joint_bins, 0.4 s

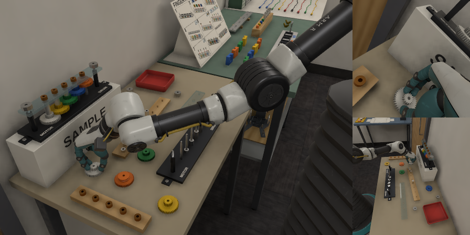R joints 43 3 37 -23 -46 43, 656 -318 22, 4 -1 -100, 84 -54 4, 22, tips 15 24 124, 24 59 126, 6 63 125, -10 40 66, -21 39 60. Torso joints 407. Base. Camera 605 302 608, -23 -77 -59, -96 28 0

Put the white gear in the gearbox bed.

127 129 129 129 128 127 61 128 128 128 128 128 128 128 128 128 128 128 128 128 128 128 128 128 128 128
